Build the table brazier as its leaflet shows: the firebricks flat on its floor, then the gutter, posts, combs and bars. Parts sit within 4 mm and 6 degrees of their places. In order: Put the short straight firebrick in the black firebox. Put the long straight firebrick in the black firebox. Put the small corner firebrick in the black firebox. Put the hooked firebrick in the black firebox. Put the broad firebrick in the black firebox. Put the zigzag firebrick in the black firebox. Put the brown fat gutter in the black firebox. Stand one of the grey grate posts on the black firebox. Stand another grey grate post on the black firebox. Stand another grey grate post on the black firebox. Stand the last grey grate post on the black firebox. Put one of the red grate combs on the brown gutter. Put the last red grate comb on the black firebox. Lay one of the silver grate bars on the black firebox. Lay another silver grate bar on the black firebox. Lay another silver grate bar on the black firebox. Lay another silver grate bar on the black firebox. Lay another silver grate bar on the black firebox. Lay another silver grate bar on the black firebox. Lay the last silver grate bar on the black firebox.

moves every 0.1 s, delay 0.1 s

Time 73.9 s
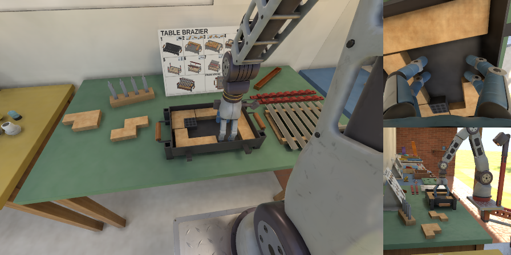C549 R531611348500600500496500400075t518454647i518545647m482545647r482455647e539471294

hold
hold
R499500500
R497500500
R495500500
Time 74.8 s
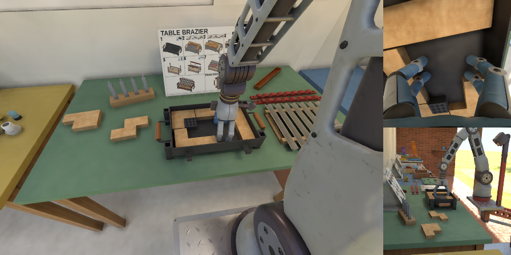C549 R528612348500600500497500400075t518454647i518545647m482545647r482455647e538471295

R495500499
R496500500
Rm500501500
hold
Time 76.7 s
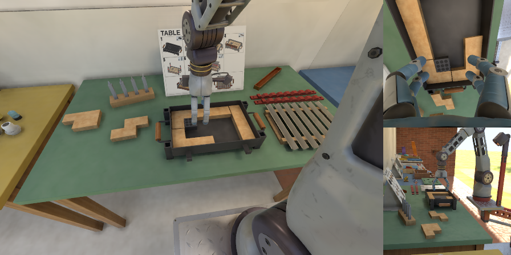C549 R503591352501600500502500400081t518451647i518548647m482548647r482452647e533468284

R449500505500497501500t500496500i500504500m500504500r500496500
R449501505500497501500t500499500i500501500m500501500r500499500
R448501506500497501500t500496500i500504500m500504500r500496500
R448500508500497501500t500499500i500501500m500501500r500499500
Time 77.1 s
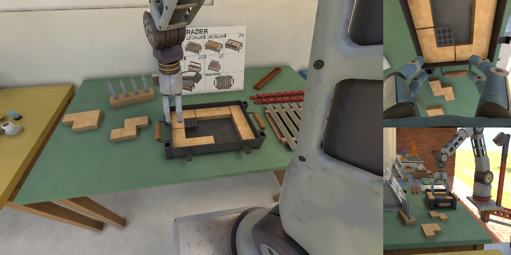C549 R482591354501600500506500400086t518449647i518551647m482551647r482449647e524471290

R448500508500497501500t500496500i500504500m500504500r500496500
R448499508500497501500t500499500i500501500m500501500r500499500
R447499508500497500500t500496500i500504500m500504500r500496500
R447498509500497500500t500499500i500501500m500502500r500499500
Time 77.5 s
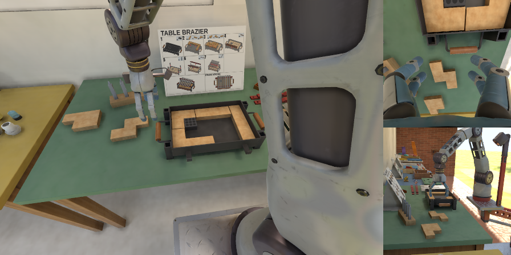C549 R459591357501600500511500401092t518445647i518554647m482554647r482446647e512477296

R448499508500497501500t500496500i500504500m500505500r500496500
R449499506500497501500t500499500i500502500m500501500r500499500
R449501506500497501500t500496500i500505500m500504500r500496500
R450502507501497501500t500499500i500502500m500501500r500498500
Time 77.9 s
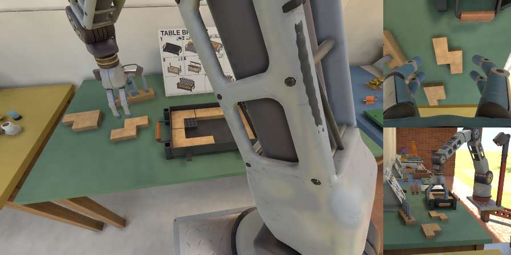C549 R437590360501600500515499401099t518442647i518557647m482557647r482443647e500485301

R451502509501497501500t500496500i500504500m500504500r500495500
R451502509500497500500t500499500i500501500m500502500r500498500
R451503509500498500500t500496499i500504499m500505499r500496499
R450504508500498501500t500499499i500502499m500502499r500499499
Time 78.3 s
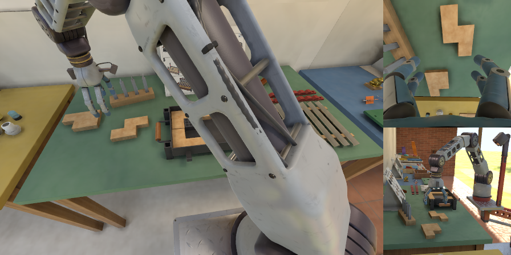C549 R416591364501600500519500402105t518439647i518561647m482561647r482439647e486496306

R449508506500497501500t500496500i500505500m500504500r500496500
R450514504t500496500i500504500m500504500r500495500
R454523502i500503500r500496500
R460529501500499501500
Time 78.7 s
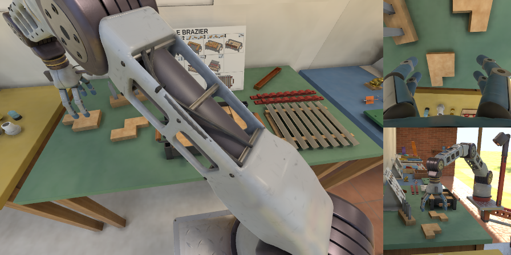C549 R395595366501600500522500402115t518434646i518566647m482566647r482434647e472514311

R468531501
R475527503
R483520504
R490513503
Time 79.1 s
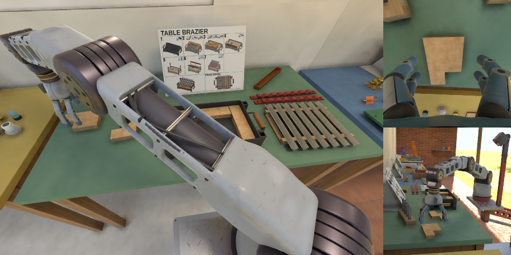C549 R383607367500600499523499403116t518434646i518566647m482566647r482433647e461535314

R495505502
hold
R500500500
hold
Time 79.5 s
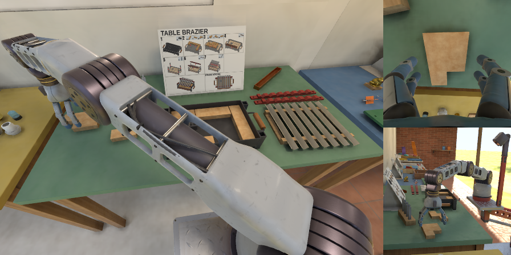C549 R381610368500600500523500403116t518434646i518566647m482566647r482433647e459543315

hold
R500505501
R500510501501500500500
R501516501
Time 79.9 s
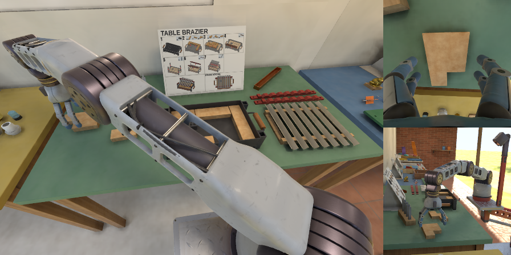C549 R381611368500600500523500403116t518434646i518566647m482566647r482433647e459543315

R501518501
R502518501
R502512500
R501505500
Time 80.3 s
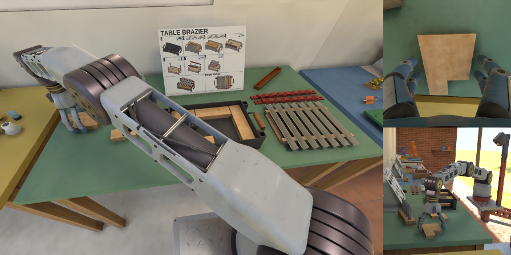C549 R381618368500600500523500403116t518434646i518566647m482566647r482433647e459544315

hold
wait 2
Rt500504500i500498500m500498500r500501500
Rt500508500i500494500m500495500r500505500
Rt500510500i500491500m500492500r500508500
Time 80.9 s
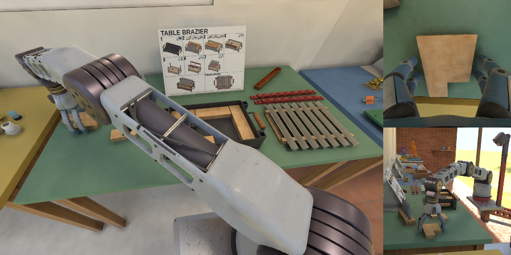C549 R381619368500600500523501403115t518435646i518566647m482566647r482434647e459543315

Rt500510500i500490500m500490500r500510500
Ri500490500m500489500r500510500
Rt500501501i500495500m500495500r500510500
Rt500494500i500499500m500499500r500500499
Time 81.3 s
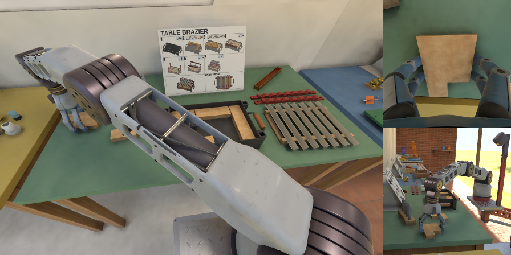C549 R381619368500600500523501403095t518445646i518556646m482556647r482444647e459543315

Rt500507502i500481501m500482501r500517501
Rt500521500i500463497m500463497r500536497
Rt500532498i500450491m500451491r500549492
Rm500452491r500550491
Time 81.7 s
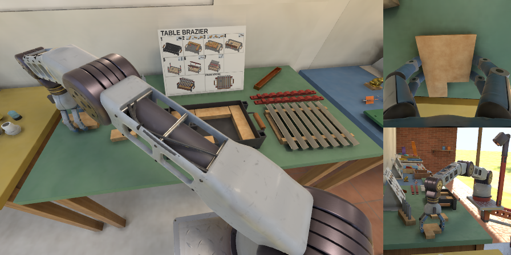C549 R381619368500600501523501403091t518446647i518553647m482553647r482446646e459543315

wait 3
R501496500t500529498r500549492
R501491500i500453492m500453492r500548492
R501482499500501500500
R502474499500503500500t500528498i500455492m500455492r500547493
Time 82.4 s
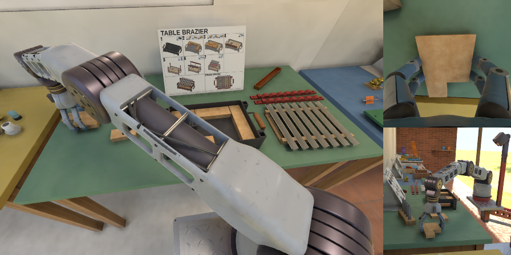C549 R382617368500600500523500403091t518446647i518553647m482553647r482445646e459542315

R505461498500507500500
R509453498500512500500
R516452498500515500500
R523457498500516499500t500527498i500456493m500456493r500546493
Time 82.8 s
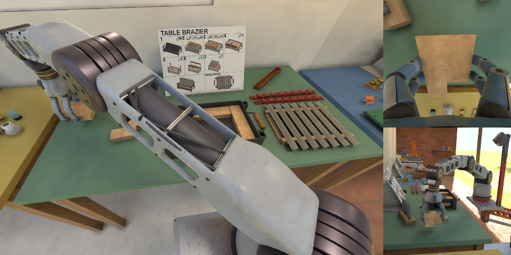C549 R384601367500600500510501400091t518446647i518553647m482553647r482445646e462534314

R533468496500517500500
R541481494500517500500
R547492491500516500500
R548497490500515499500
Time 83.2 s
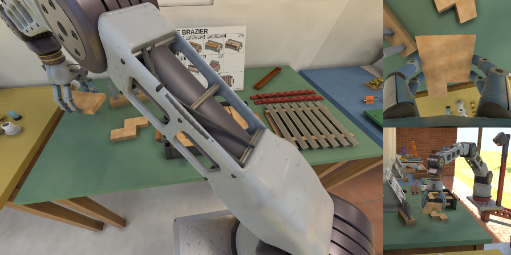C549 R399590365500600501485501401091t518446647i518553647m482553647r482445646e472513310

R550498491500514499500
R550497493500514499500
R551497494500514500500
R550498493500514500500
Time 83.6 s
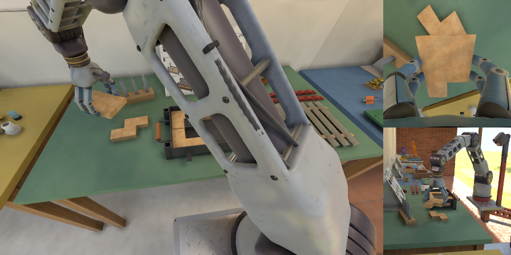C549 R420590362500600501465501406091t518446647i518553647m482553647r482445646e486495305

R550498492499514499500
R550498491499514499500
R550498492500514499500
R551498493500514499500
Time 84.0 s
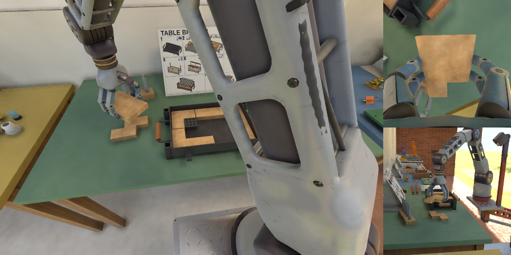C549 R442590359500600500446500416091t518446647i518553647m482553647r482446646e499484301

R551499494500515500500
R552499494500515500500
R551498493500514499500
R551498492500514499500
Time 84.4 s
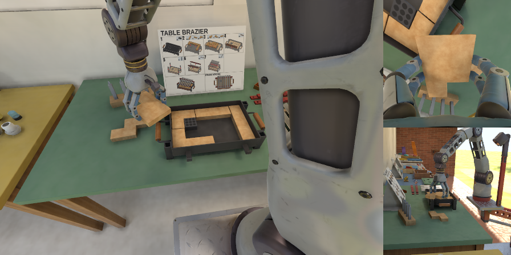C549 R464591356500600501429500429091t518446647i518553647m482553647r482446646e512476295

R551499491500514499500
R552500492499514499500
R552500492499514499500
R551501492500514500500
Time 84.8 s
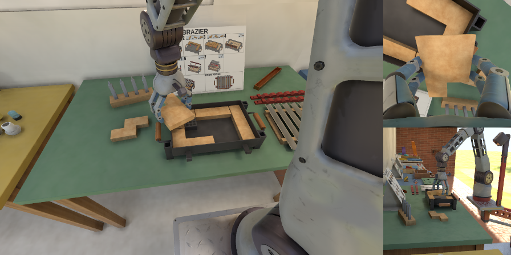C549 R485591352500600500416500445091t518446647i518553647m482553647r482446646e523471289

R550500492500514500500
R550499493500515499500
R549498494500515499500
R548499494500514499500
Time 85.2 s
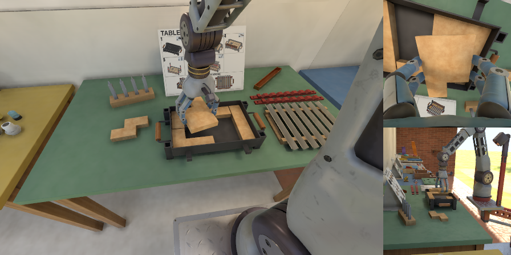C549 R507591349500600500406500465091t518446647i518553647m482553647r482446646e533468283

R547500494500513499500
R543501493500513499500
R534506494500510499500
R523511495500506499500
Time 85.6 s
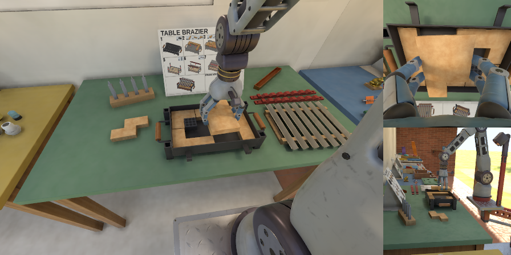C549 R526592347500600500401500484091t518446647i518552647m482553647r482446646e539466278

R513512497
R506509498
R502504499
hold
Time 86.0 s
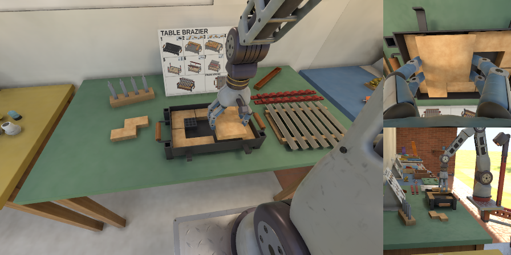C549 R531598345500600500401500487091t518446647i518552647m482553647r482446646e541467280

hold
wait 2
R500500500
R500502499
R500504499499500500500
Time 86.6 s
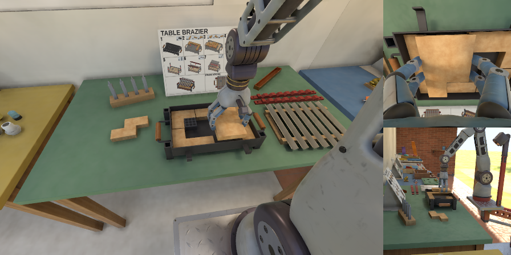C549 R531598345501600500401501487091t518446647i518552647m482553647r482446646e541467281

R499505499
R499505499
R500504498
R501505499
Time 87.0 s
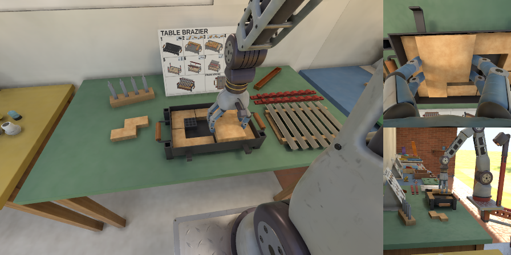C549 R531601345501600499401500487091t518446647i518552647m482553647r482446646e540467283

R501505499
R500504499
R500503499
R500504500
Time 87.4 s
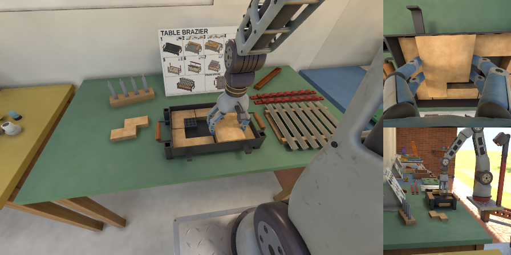C549 R531603344501600499401500487091t518446647i518552647m482553647r482446646e540468285

R500504500
R500504500
R500504500
R500504500
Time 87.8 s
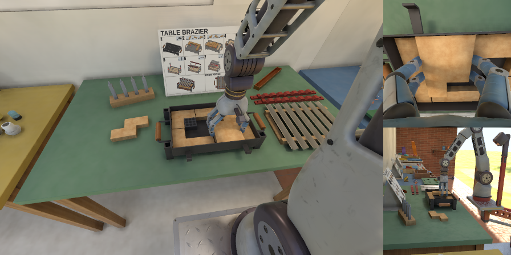C549 R531605344501600499401500487091t518446647i518552647m482553647r482446646e540468287

R501503499
R501501499
R500498500
hold
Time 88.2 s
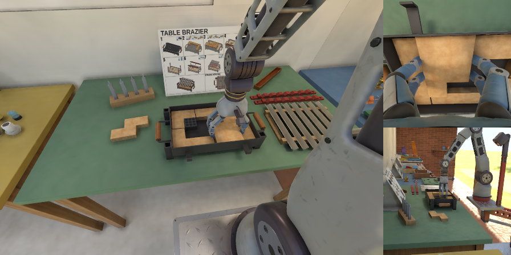C549 R531607344500600499401500487091t518446647i518552647m482553647r482446646e540469288

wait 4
R500500500t500523500i500461495m500461495r500541495
Rt500511500i500482500m500482500r500519500
Rt500499500i500500501m500500501r500500501
R500500499i500501500m500501500r500499500
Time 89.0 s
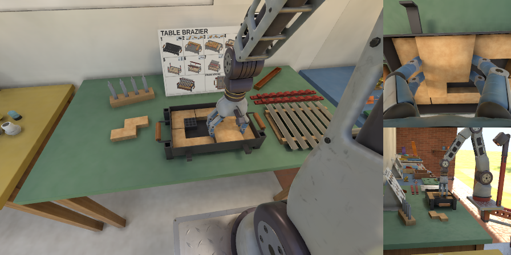C549 R531607344500600499401500487091t518445647i518553647m482553647r482445646e539469288

hold
Rt500501500i500501500m500500499r500501500
Rt500498500i500502500m500502500r500498500
Rt500494500i500507500m500506500r500495500
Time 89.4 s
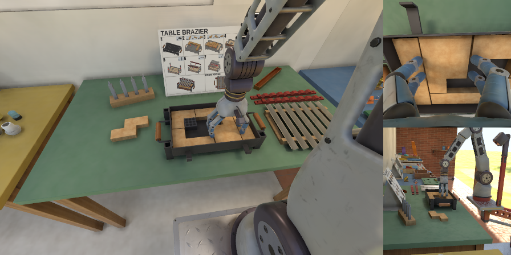C549 R531607344500600499401500487093t518444647i518554647m482554647r482444647e539469288

Rt500494499i500510499m500507500r500494500
Ri500509499r500496500
Ri500503500m500503500
Ri500499500
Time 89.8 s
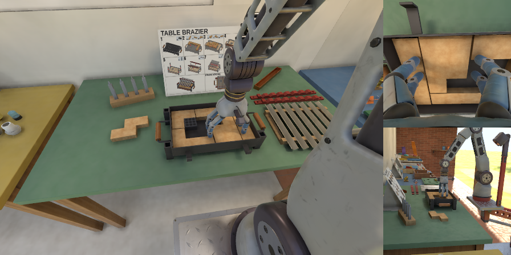C549 R531607344501600499401500487108t518438647i518563646m482560647r482439647e539469288

hold
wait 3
R500496501
R499490501
R498482501500501500500
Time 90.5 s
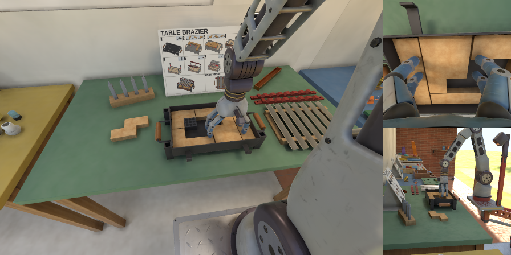C549 R531606344501600499401501487108t518438646i518562646m482562647r482438647e539469288

R494475502500503500500
R486468503501507500500
R478467504501511501500i500501500m500501500r500499500
R472475505500515501500
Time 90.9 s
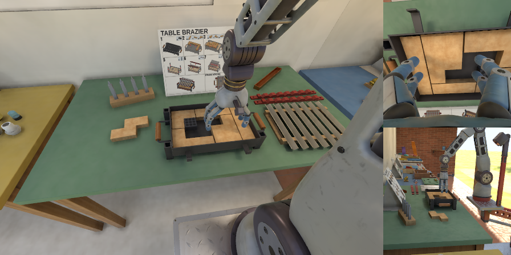C549 R528596345501600500400501492108t518438646i518562646m482562647r482438647e540467280

R469487506500517500500t500499500r500499500
R466495505500517500500
R465499505500518501500i500501500m500501500r500499500
R463501503500518501500
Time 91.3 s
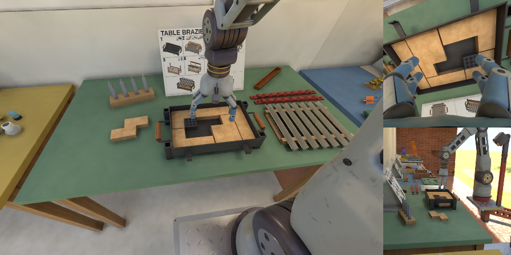C549 R515589347501600500401501515109t518437646i518563646m482563647r482437647e538466278

R461502503500518501500t500499500i500501500r500499500
R461502504500517500500
R462503506500518500500i500501500m500501500r500499500
R462502505500518501500
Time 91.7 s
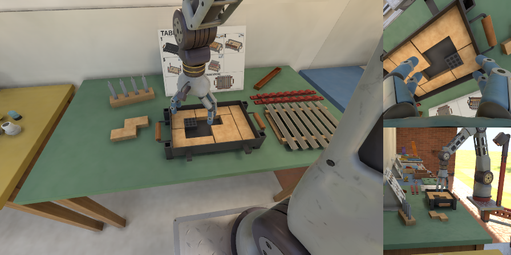C549 R499590349501600500408501540112t518436646i518564647m482564647r482436647e532468282

R461502505500518501500t500499500i500501500m500501500r500499500
R462501505500517501500
R462500506500517501500i500501500m500501500r500499500
R463500506500518501500
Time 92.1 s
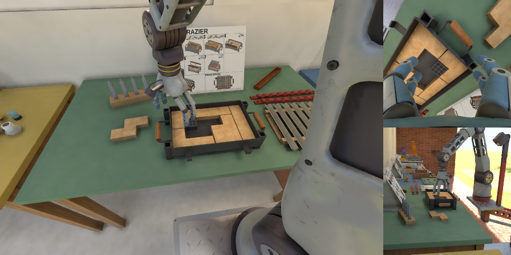C549 R483590351501600500422500563114t518435646i518565646m482565647r482435647e524471288

R463502505500518500500t500499500i500501500m500501500r500499500
R463502504500518500500
R462502504500518501500i500501500m500501500r500499500
R463501504500517501500
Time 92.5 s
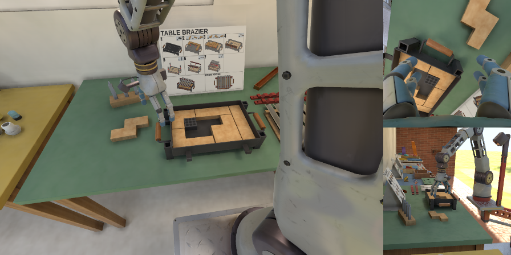C549 R467591353501600500441500581116t518434646i518566646m482566647r482434647e516474293

R463501504500517500500i500501500
R461504505500518500500
R460511506500517501500
R462522507501512501500
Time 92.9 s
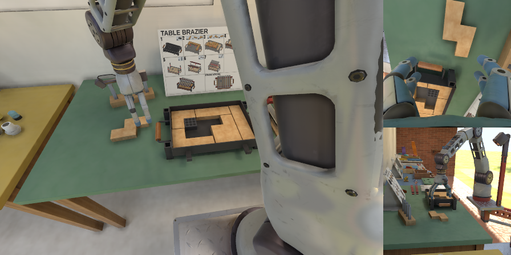C549 R451592355501600500464501593117t518434646i518567646m482567647r482433647e506479297

R468531506501508500500
R477533505
R486529503500501501500
R492521501
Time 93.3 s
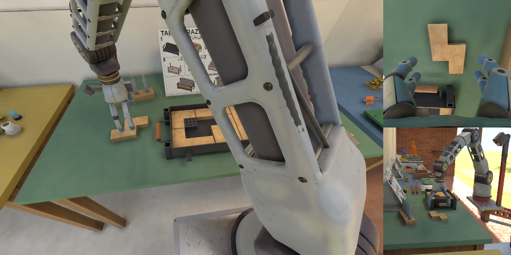C549 R437603357501600500477500597117t518434646i518567646m482567647r482433647e495488303

R495513500
R498505500
hold
hold
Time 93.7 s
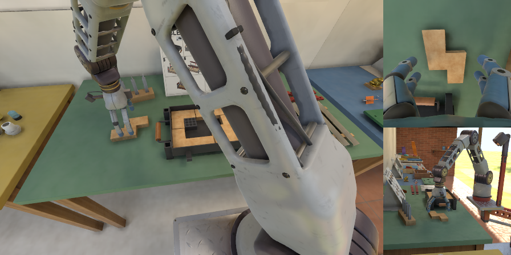C549 R435609358500600500477500597117t518434646i518567646m482567647r482433647e492492306

hold
hold
R500503500
R500507500
R500512499
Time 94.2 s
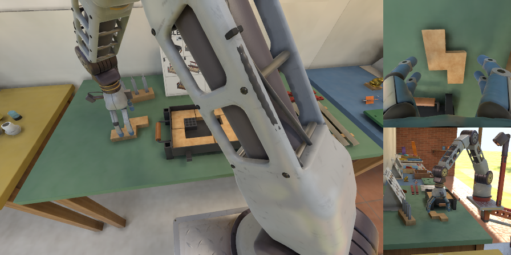C549 R435610358500600500477500597117t518434646i518567646m482567647r482433647e492492306

R501515499
R501516499
R502515499
R501513500
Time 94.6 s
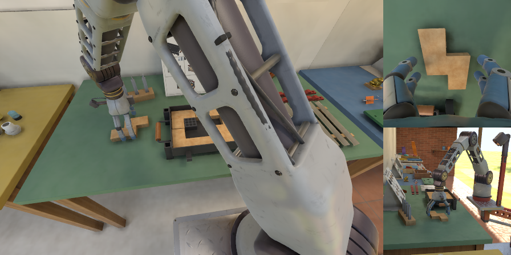C549 R435616357500600500477500597117t518434646i518567646m482567647r482433647e490494307

R501509500499500500500
R500504500
hold
hold
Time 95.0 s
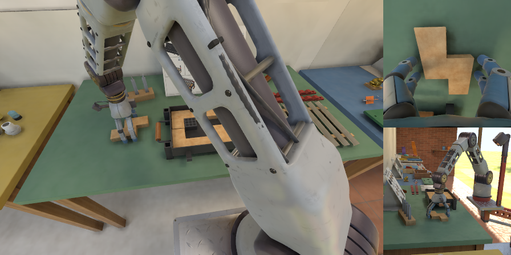C549 R436619357500600499477501597117t518434646i518567646m482567647r482433647e489496309

Rt500504500i500496500m500497500r500503500
Rt500508500i500492500m500493500r500507500
Rt500510500i500490500m500490500r500510500
Rt500509500i500490500m500490500r500510500
Rt500507500i500489500m500489500r500511500
Rt500505500i500499500m500501500r500505500
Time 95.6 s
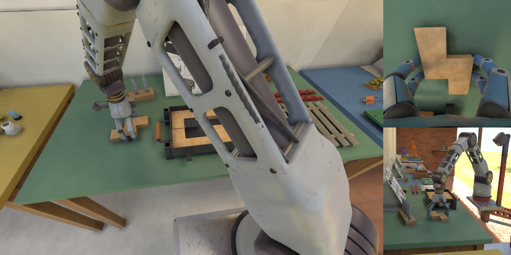C549 R436619357500600499477501597097t518444646i518557646m482557647r482443647e489496309

Rt500499501i500491501m500492501r500508501
Rt500512502i500472500m500472500r500526500
Rt500525500i500454494m500454494r500543494
Rt500530498i500451491m500452491r500549491
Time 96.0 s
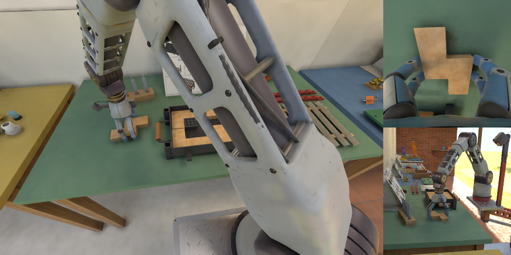C549 R435619357500600499477501597093t518445647i518554647m482555647r482446647e489496309

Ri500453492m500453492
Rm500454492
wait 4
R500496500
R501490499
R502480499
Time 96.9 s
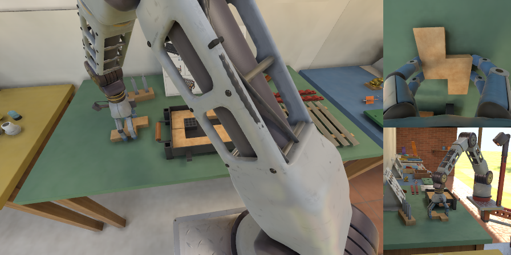C549 R436619357500600499477501597091t518446647i518553647m482553647r482446647e489496309

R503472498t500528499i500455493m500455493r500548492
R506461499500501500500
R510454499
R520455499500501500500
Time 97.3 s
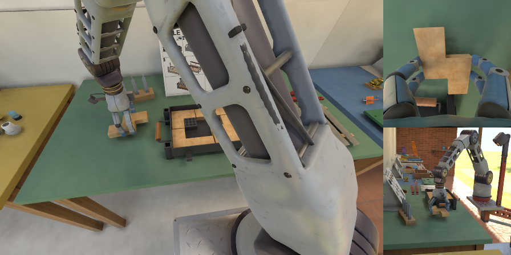C549 R437608357500600499477501597091t518445647i518553647m482553647r482446647e493490305

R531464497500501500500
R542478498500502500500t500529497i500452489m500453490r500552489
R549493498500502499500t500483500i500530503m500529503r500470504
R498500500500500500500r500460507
